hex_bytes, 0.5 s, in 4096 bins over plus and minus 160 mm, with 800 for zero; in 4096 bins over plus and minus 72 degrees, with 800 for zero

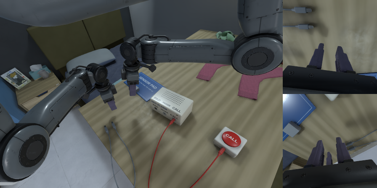R -108 416 452, -19 98 -3, 16 0 -99, 32. L -226 487 434, 1 100 0, -36 0 93, 32. Base. Camera 559, -11 70 71, 99 15 0

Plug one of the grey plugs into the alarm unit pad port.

800800800800800800A7F800800800800800800AA0B78B1973F
